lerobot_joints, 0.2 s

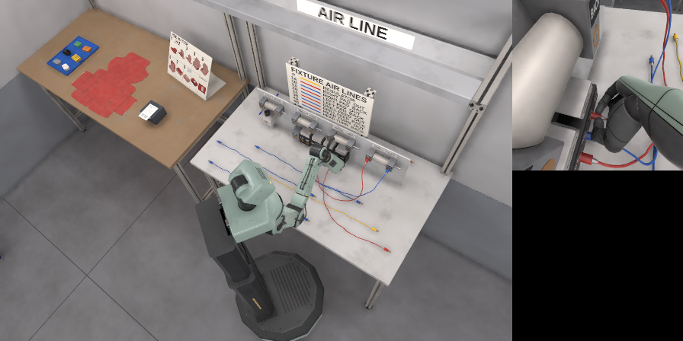R joints -44 20 95 -17 -96 114, 560 390 49, 20 59 -79, 44 -77 -46, 1, tips 19 41 129, 25 68 132, 8 54 76, -13 52 68. Torso joints 698. Base. Camera 40 -617 1925, 4 51 -86, 93 -33 -15
{"j1.pos": -43.5, "j2.pos": 20.4, "j3.pos": 95.2, "j4.pos": -16.8, "j5.pos": -96.5, "j6.pos": 113.7, "grip.pos": 1, "thumb_x.pos": 18.8, "thumb_y.pos": 41.2, "thumb_z.pos": 128.5, "index_x.pos": 24.8, "index_y.pos": 68.3, "index_z.pos": 132.2, "middle_x.pos": 8.2, "middle_y.pos": 54.4, "middle_z.pos": 75.6, "ring_x.pos": -13.4, "ring_y.pos": 51.6, "ring_z.pos": 67.6, "t1.pos": 697.7, "forward.pos": 0.0, "left.pos": 0.0, "turn_left.pos": 0.0}

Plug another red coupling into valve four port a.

{"j1.pos": -43.6, "j2.pos": 20.3, "j3.pos": 95.3, "j4.pos": -16.8, "j5.pos": -96.4, "j6.pos": 113.9, "grip.pos": 2, "thumb_x.pos": 18.8, "thumb_y.pos": 40.2, "thumb_z.pos": 128.5, "index_x.pos": 25.2, "index_y.pos": 69.6, "index_z.pos": 132.2, "middle_x.pos": 8.2, "middle_y.pos": 54.3, "middle_z.pos": 74.9, "ring_x.pos": -13.4, "ring_y.pos": 51.6, "ring_z.pos": 67.7, "t1.pos": 697.7, "forward.pos": 0.1, "left.pos": 0.0, "turn_left.pos": 0.0}
